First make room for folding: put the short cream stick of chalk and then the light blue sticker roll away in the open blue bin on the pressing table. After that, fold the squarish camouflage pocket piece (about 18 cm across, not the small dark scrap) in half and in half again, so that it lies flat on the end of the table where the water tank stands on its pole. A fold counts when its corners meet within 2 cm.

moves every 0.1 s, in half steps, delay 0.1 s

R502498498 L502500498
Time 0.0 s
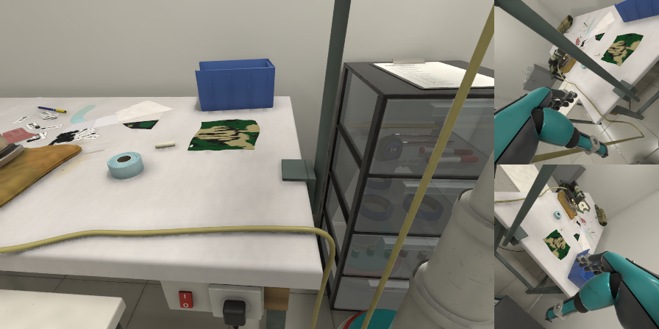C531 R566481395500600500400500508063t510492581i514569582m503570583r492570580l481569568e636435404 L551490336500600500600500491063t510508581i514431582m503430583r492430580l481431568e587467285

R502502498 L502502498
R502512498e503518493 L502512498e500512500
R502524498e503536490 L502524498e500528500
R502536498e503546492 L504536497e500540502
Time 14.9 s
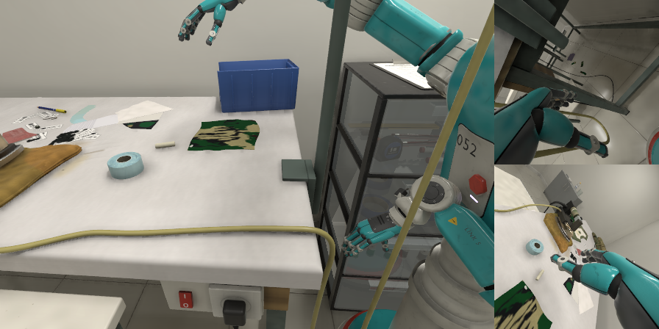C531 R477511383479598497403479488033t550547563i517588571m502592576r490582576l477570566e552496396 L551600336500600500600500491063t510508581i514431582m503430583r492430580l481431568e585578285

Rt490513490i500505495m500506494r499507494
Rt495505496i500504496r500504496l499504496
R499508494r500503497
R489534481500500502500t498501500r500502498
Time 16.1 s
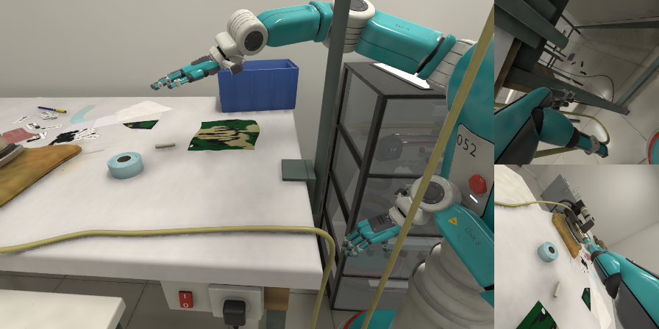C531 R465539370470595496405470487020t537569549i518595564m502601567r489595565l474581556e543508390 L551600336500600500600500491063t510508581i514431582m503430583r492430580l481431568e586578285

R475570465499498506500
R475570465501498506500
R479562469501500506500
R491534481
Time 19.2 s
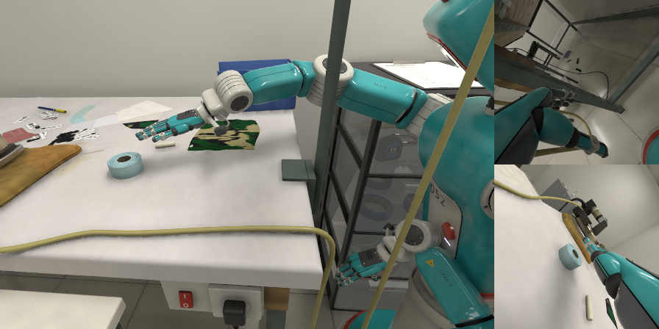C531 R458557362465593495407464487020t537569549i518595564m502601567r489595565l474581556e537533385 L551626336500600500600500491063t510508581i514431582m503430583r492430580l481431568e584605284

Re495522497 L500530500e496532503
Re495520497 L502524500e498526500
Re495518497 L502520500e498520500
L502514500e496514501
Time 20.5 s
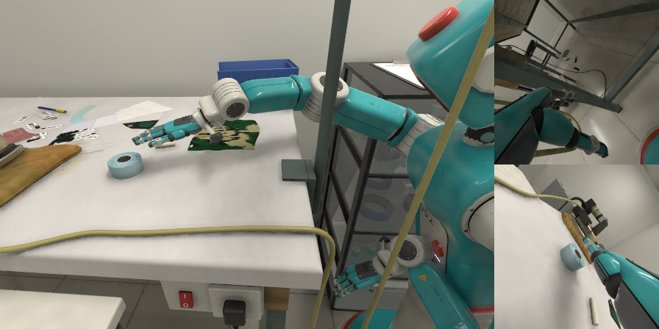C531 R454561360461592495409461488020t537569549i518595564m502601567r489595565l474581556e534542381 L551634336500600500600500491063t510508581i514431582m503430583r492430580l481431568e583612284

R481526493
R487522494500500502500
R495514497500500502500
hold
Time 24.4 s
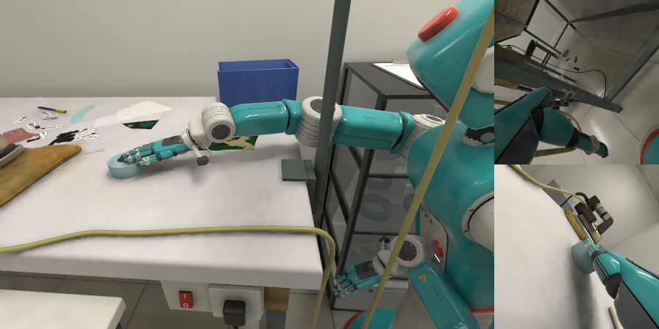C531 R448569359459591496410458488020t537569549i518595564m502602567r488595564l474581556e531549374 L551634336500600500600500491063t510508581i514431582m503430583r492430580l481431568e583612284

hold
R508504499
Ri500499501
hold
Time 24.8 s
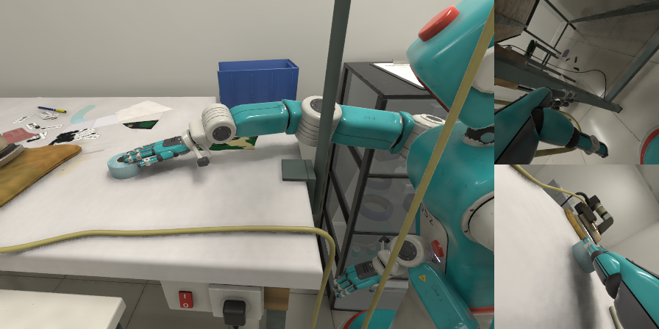C531 R448569359458591495410458489020t537569549i518596562m502602567r488597563l474581556e531549375 L551634336500600500600500491063t510508581i514431582m503430583r492430580l481431568e583612284

Ri500498502
Rr500498502
Rr500498503
Ri500498503
Rr500497503
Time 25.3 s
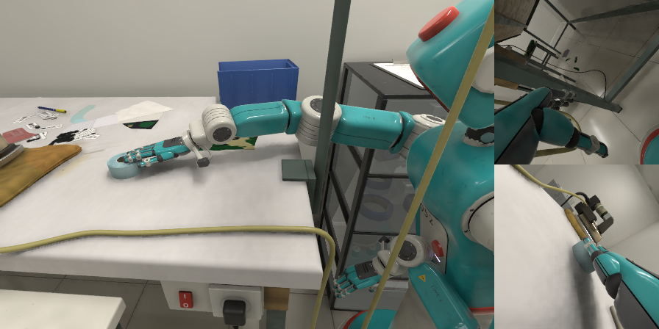C531 R448569359458591496410458489020t537569549i518596562m502602567r488597563l474581556e531549375 L551634336500600500600500491063t510508581i514431582m503430583r492430580l481431568e583612284

R510504501498500498500i500497504r500498502
R514502500497500494500
R518500499501498490500i500496504r500497504
R522498501502496488500r500496505
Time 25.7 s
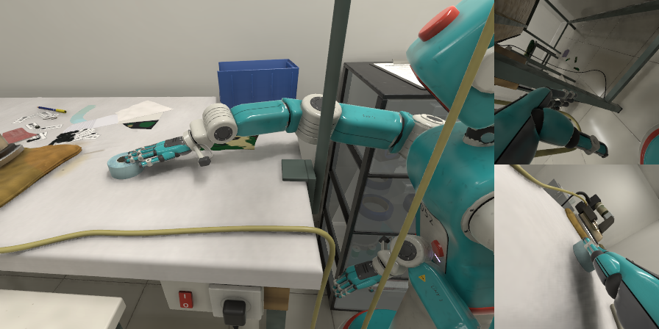C531 R450569359461592495409461488021t537569549i517597562m502602566r488598562l474581556e532548376 L551634336500600500600500491063t510508581i514431582m503430583r492430580l481431568e583612284

R528496500502496486500m501499501
R534496499502494484500i501495505r500495506
R538494498501492482500i501496504m501498502r500494506
R542494498503492479500
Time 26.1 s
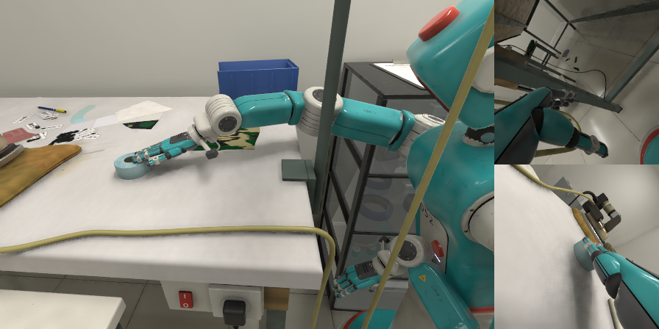C531 R455568359471596494406471484021t537569549i518596561m503602566r488598562l474581556e533544381 L551634336500600500600500491063t510508581i514431582m503430583r492430580l481431568e583612284

R546494497505490479500
R550492497503490481500i501496505
R552494496502490484500m500498502
R552492495502488488500r501494507
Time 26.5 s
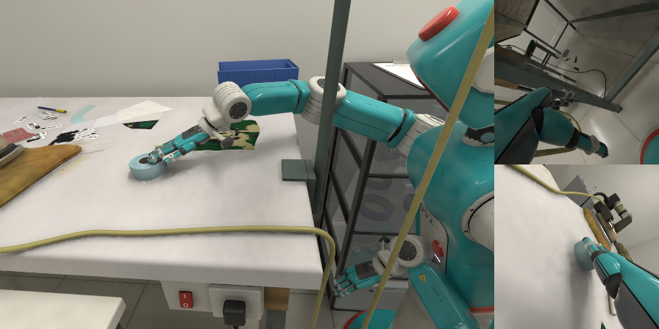C531 R465566359483599495404483477020t537569549i518596562m503601567r488597562l474581556e536541387 L551634336500600500600500491063t510508581i514431582m503430583r492430580l481431568e583612284

R552492495504488487500i501495506r501495506
R552492495504488487500i500495506m500501500r501494506
R550490495503490490500i500495505
R546490495503490490500i500495505m500501499
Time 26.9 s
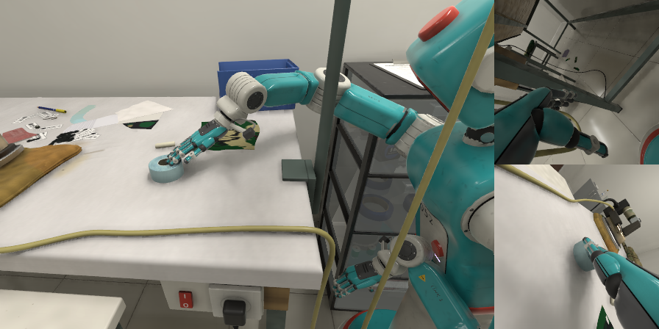C531 R476563358491600497406491468019t537569549i518593566m503601567r488594566l474581556e540538393 L551634336500600500600500491063t510508581i514431582m503430583r492430580l481431568e583612284

R542492494503490490500r502495505
R534492495503492492500
R524494497i500498502m500499500
R516496496501498496500r501498502
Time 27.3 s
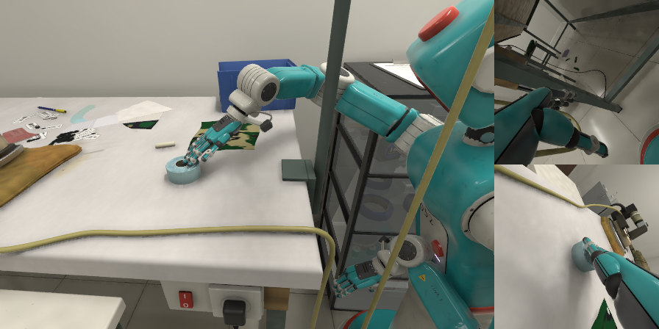C531 R482562358496600498407495463016t537569549i518591568m503599570r489591568l474581556e543536396 L551634336500600500600500491063t510508581i514431582m503430583r492430580l481431568e583612284

R508498499500498498500i500500499m500502497
Ri500501499r501499501
Ri500503497r501500501
Rr500501500
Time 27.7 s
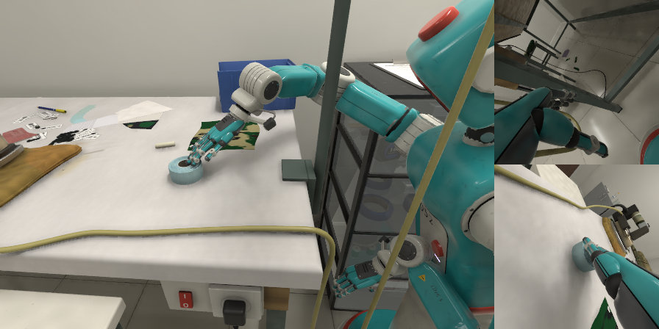C531 R482562358497600498407496463017t537569549i518592567m503599570r489592568l474581556e543536397 L551634336500600500600500491063t510508581i514431582m503430583r492430580l481431568e583612284

R500494500i500503497r500502498
R495482505r500502497
R486478518501502504500i500501499m500499500r499503497
R478486531499506508500m500502497r499503496
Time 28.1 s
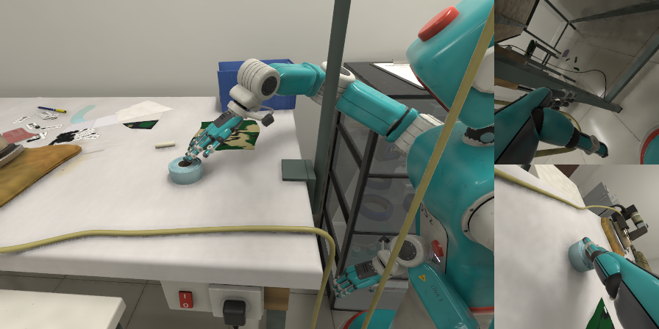C531 R480559360496600498407495463018t537569549i518595564m503599570r489593568l474581556e543536396 L551634336500600500600500491063t510508581i514431582m503430583r492430580l481431568e583612284

R468500543496510515500
R459512554495514519500r499500500
R454516561497514519500r500499500
R452518561497514519500m500499500
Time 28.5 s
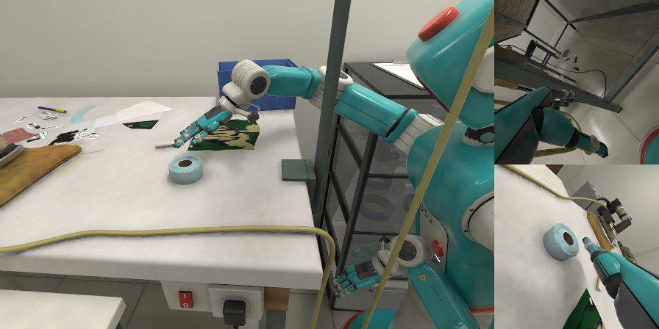C531 R471561371484599496406483472019t537569549i518595564m503599570r488593567l474581556e542540398 L551634336500600500600500491063t510508581i514431582m503430583r492430580l481431568e583612284

R454518561497512519500m500502497
R454518561497512519500r500503496
R464514546496510515500
R485506520497506508500
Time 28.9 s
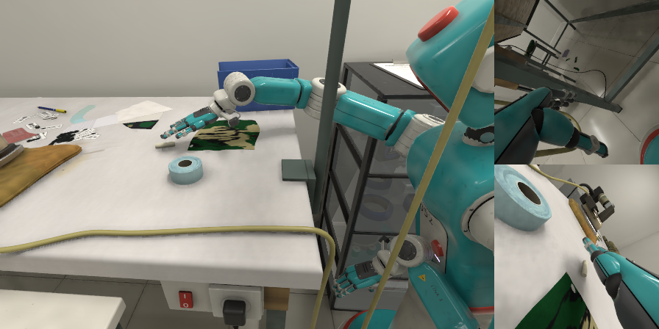C531 R461565383471596494406471481019t537569549i518595564m503599570r489593568l474581556e540546397 L551634336500600500600500491063t510508581i514431582m503430583r492430580l481431568e583612284

hold
Rm500499500
hold
Rm500502497
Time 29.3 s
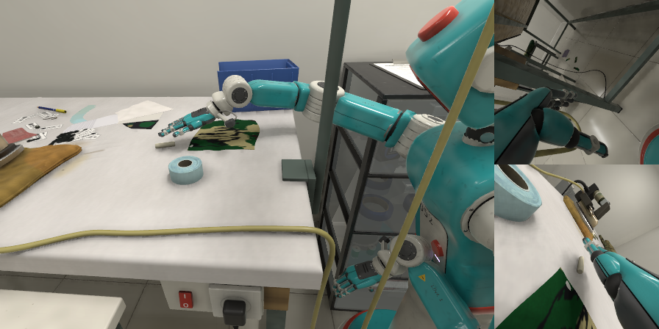C531 R460565384470595494407469482018t537569549i518595564m503597572r489593567l474581556e540546397 L551634336500600500600500491063t510508581i514431582m503430583r492430580l481431568e583612284

hold
R501500496
hold
hold
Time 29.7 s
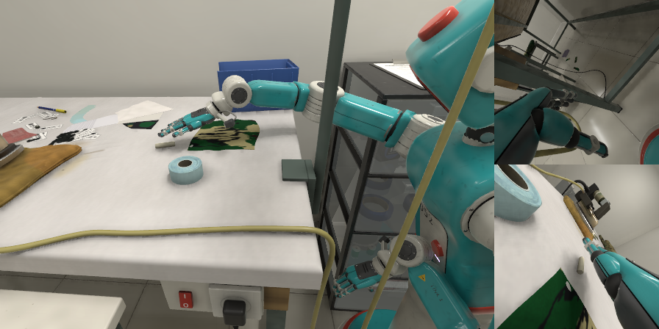C531 R460565384470595494407469482018t537569549i518595564m503599570r489594567l474581556e539546397 L551634336500600500600500491063t510508581i514431582m503430583r492430580l481431568e583612284

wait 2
L500496500
R504500497e499492494 L500490500e498490500
Re499488494 L502482498e498482500
R506500497e499490496 L502478498e500476498
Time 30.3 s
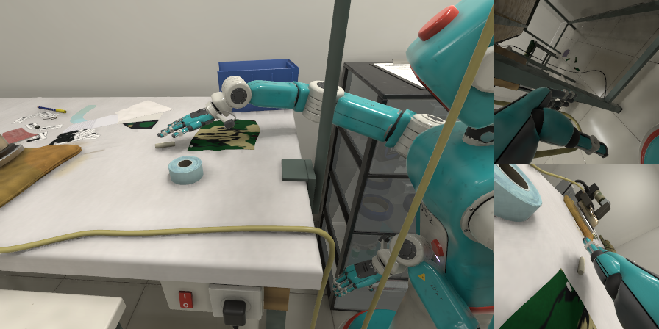C531 R460565384470595494407469482018t537569549i518595564m503599570r489594567l474581556e540544397 L551632336500600500600500491063t510508581i514431582m503430583r492430580l481431568e583610284

Re499490494 L502474498e498474500
Re499486492 L502468500e498468500
Re499486490 L500464500500500502500e498464500
Re499484490 L500460500e498460500
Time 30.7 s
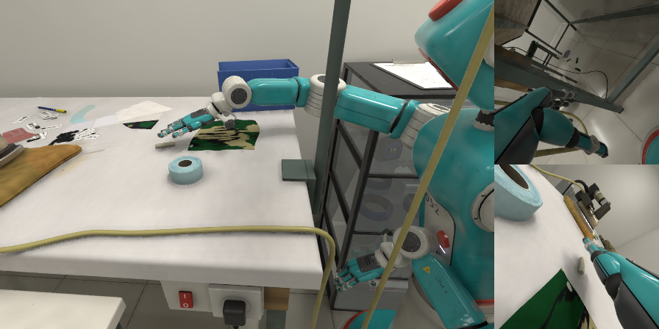C531 R460565383470595494407469482018t537569549i518595564m503599570r489594567l474581556e540541396 L551625336500600500600500491063t510508581i514431582m503430583r492430580l481431568e583603284

Re498482488 L502458498e498458500
Re498482486 L502458498e500458500
Re498484484 L502458500e498458502
Re497486482 L502458500e498458502
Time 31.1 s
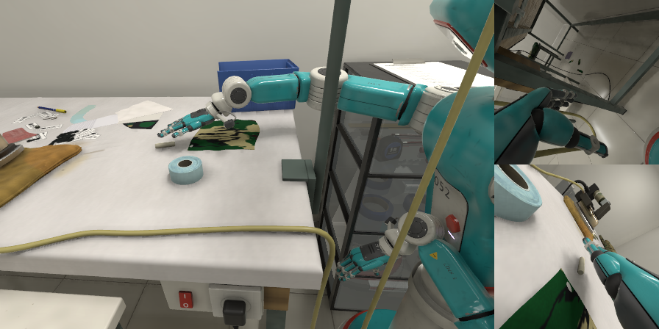C531 R460565383470595494407469481018t537569549i518595564m503599570r489594567l474581556e540536395 L551616336499600500600501491063t510508581i514431582m503430583r492430580l481431568e584594285

Re497486482 L502460498e498460500
Re497488480 L502462498e498462500
R506498497e497490480 L502466500e498466502
Re497492480 L502470500e498470502
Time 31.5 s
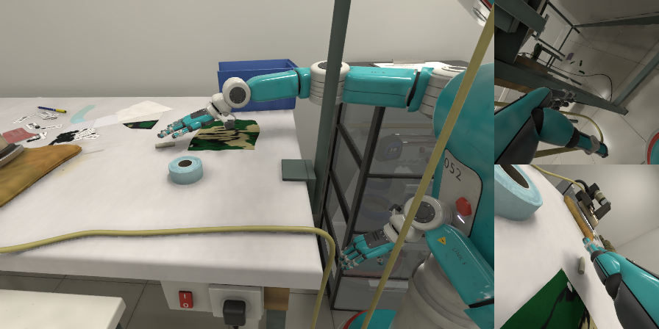C531 R460565384470595494407469482018t537569549i518595564m503599570r489594567l474581556e540533392 L551609336499600500600501491063t510508581i514431582m503430583r492430580l481431568e584586284

R506496497e497494482 L502476498e498476500
Re498494484 L502482498e498482500
L502488500e498488502
hold
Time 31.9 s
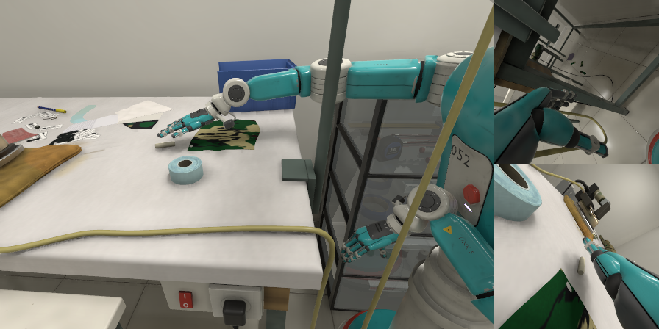C531 R460565384470595494407469482018t537569549i518595564m503599570r489594567l474581556e540531389 L551604336499600500600501491063t510508581i514431582m503430583r492430580l481431568e584582284

L502496498500500498500
L502498498
hold
hold
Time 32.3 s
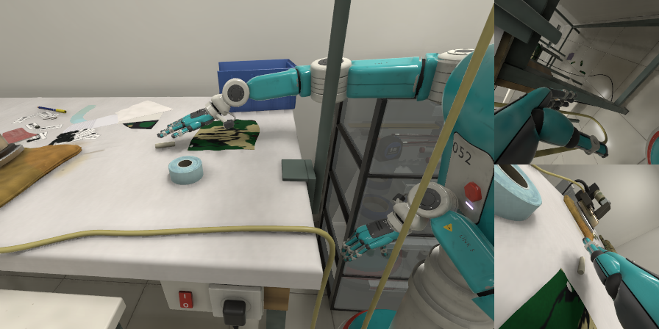C531 R460565384470595494407470482018t537569549i518595564m503599570r489594567l474581556e540531389 L551604336500600499600500491063t510508581i514431582m503430583r492430580l481431568e584582285

R508508499
R510520499502500502500
R510522497
R508518499
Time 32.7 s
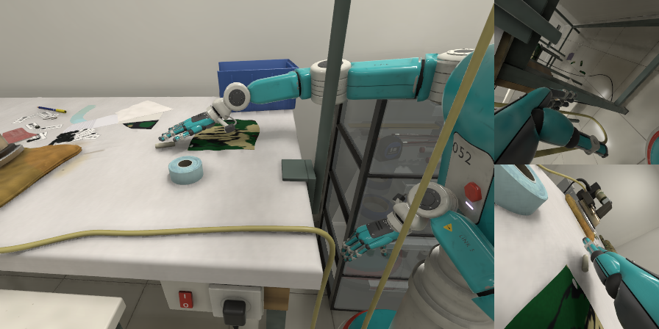C531 R460569384469595495407469481018t537569549i518595564m503599570r489594567l474581556e540533390 L551604336500600500600500491063t510508581i514431582m503430583r492430580l481431568e584582285

R508514499
R508510497
hold
Rm500502497
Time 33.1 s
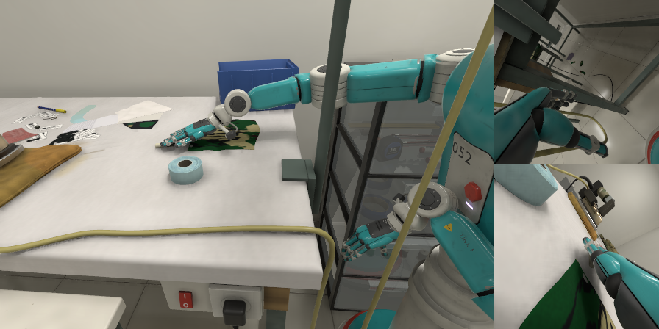C531 R460571384469595495407469481019t537569549i518595564m503600570r488594566l474581556e540535389 L551604336500600500600500491063t510508581i514431582m503430583r492430580l481431568e584582285

R506498497r500502497
Rm500502497r500502497
Rm500502497r500502497
Rm499502496r500502497
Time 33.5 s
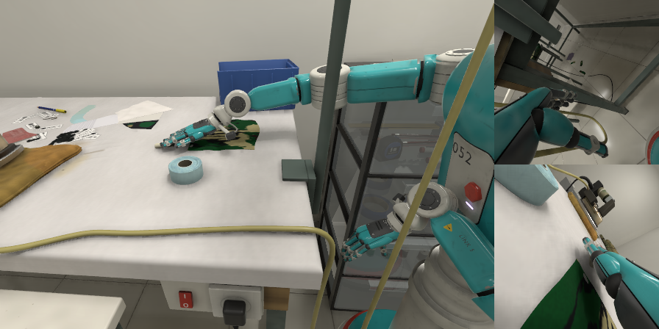C531 R460571384469595495407469481019t537569549i518595564m503600569r488595566l474581556e540535389 L551604336500600500600500491063t510508581i514431582m503430583r492430580l481431568e584582285

Rm499502496r500502497
R508496497m500500499
Rr500499500
Rr500500499
hold
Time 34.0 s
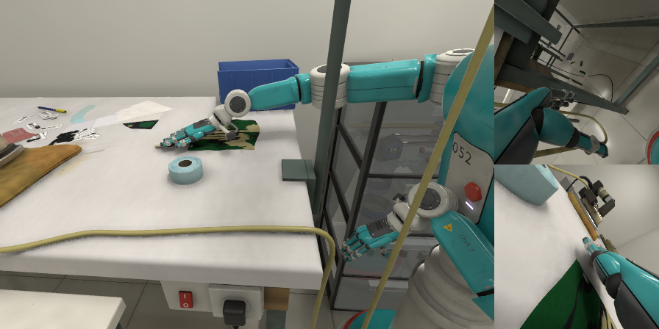C531 R460571384469595495407469481019t537569549i518595564m503599570r488594567l474581556e540535389 L551604336500600500600500491063t510508581i514431582m503430583r492430580l481431568e584582285

R508498497m499502498
Rm499502497
Rm499503496r500502497
R505502495498502498500
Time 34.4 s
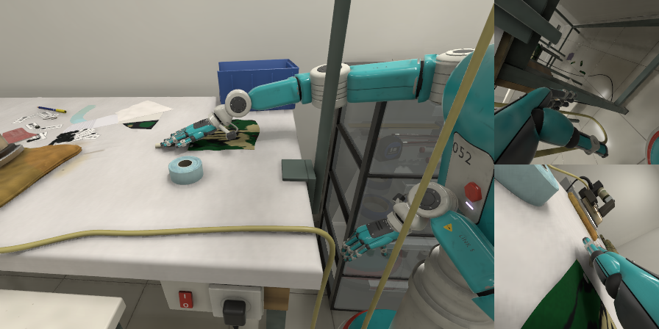C531 R460571384469595495407469481019t537569549i518595564m503600569r488594566l474581556e540535389 L551604336500600500600500491063t510508581i514431582m503430583r492430580l481431568e584582285

R507504493m500502498r500502497
R508502487m500501499r501502497
R510498484500498498500m500498502r501502497
R511496480500496498500m500498502r501501497
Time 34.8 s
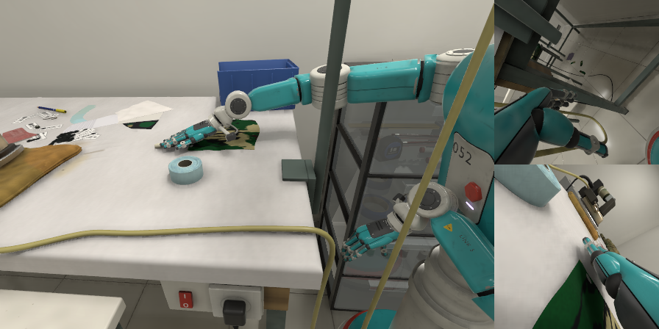C531 R461572382470595494406470482020t537569549i518595564m503602567r488596564l474581556e540535389 L551604336500600500600500491063t510508581i514431582m503430583r492430580l481431568e584582285

R513496478502496498500m500499501r501501497
R519496477501494496500m499501498r501501497
R523496476501494496500r501501497
R527496476501492496500r501502496
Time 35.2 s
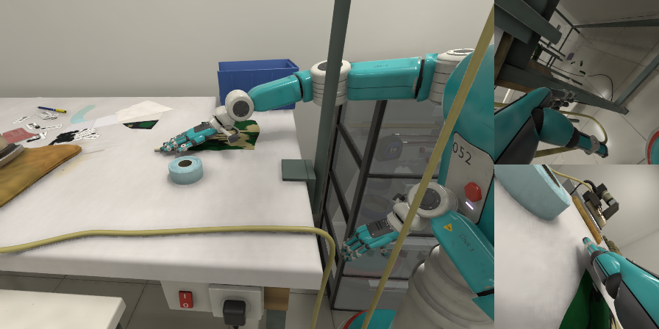C531 R463572378473596493407472479019t537569549i518595564m503601567r488596564l474581556e541532392 L551604336500600500600500491063t510508581i514431582m503430583r492430580l481431568e584582285

R531494477501492496500m499500500r501502496
R536494481501492494500r501502495
R540492486501490492500m500500501r500502497
R543492490503488490500r499500500
